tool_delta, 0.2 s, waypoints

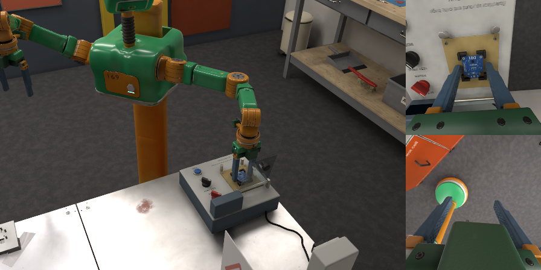R -561 702 1115, 0 100 0, -95 0 31, 80. L 163 896 957, 0 100 0, 89 0 45, 46. Camera 986, 2 61 79, 100 -4 0

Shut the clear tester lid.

R500500500500500500500 L500499485500500499500
